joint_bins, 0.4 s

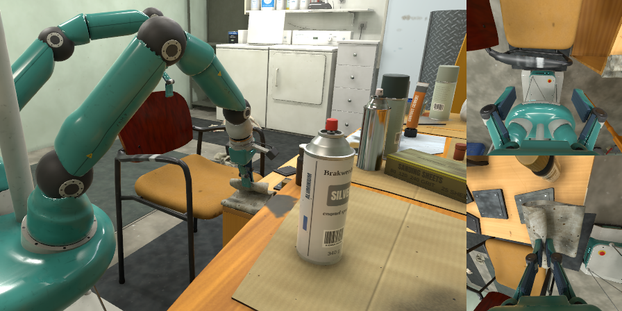R joints 20 21 107 -22 29 81, 505 -375 668, 30 1 -95, -95 -5 -30, 6. L joints -33 47 47 -17 97 32, 527 -8 878, 0 0 -100, 0 -100 0, 96. Torso joints 281. Camera -330 -864 1087, 79 51 -33, 55 -84 1

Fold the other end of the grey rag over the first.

137 127 146 126 104 125 19 128 128 128 128 128 128 255 128
